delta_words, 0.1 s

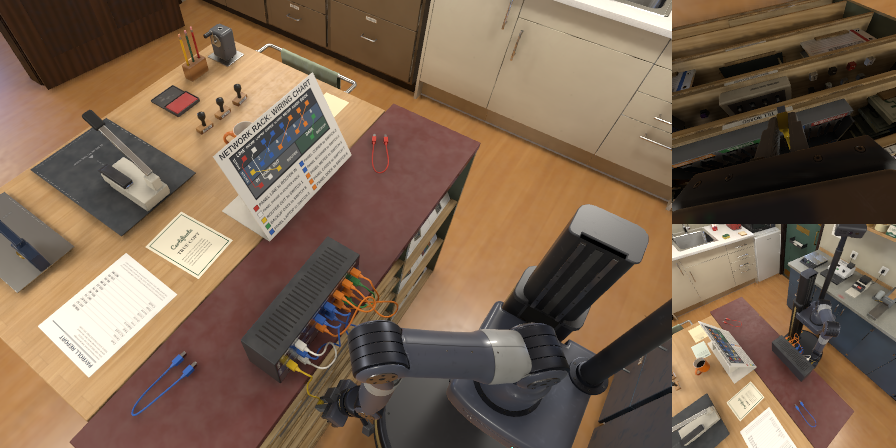R -31 1323 327, -54 82 17, -45 -11 -89, 15. Base. Camera 2005, 0 82 58, 100 0 0

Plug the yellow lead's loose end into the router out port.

R right 10 up 12 near 6 cw 1 close 15 B500500500
